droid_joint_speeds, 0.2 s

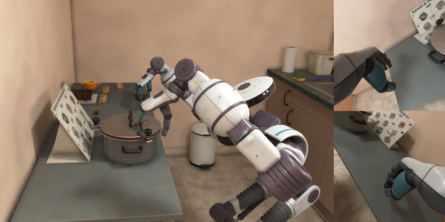R joints -5 64 96 96 95 -104 -27, 375 -794 87, 0 0 -100, 98 19 0, 25, tips 22 36 153, 33 81 154, 8 82 154. L joints 155 44 -68 108 89 -97 49, 701 117 278, 0 0 -100, -97 26 0, 55, tips 21 -20 153, 33 -96 154, 9 -96 154. Torso joints 157. Base. Camera 1144 1121 762, -41 -84 -34, -90 43 4

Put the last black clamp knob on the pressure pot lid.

[0.06, 0.25, 0.04, 0.06, 0.34, -0.19, 0.01, 0.91, 0.000, 0.000, 0.000, 0.000, 0.000, 0.000, 0.000, 0.000, 0.000, -0.01, 0.00, -0.01, 0.01, -0.01, 0.01, 0.00, 0.53, 0.000, 0.000, 0.000, 0.000, 0.000, 0.000, 0.000, 0.000, 0.000, 0.006, 0.000, 0.000, 0.00]
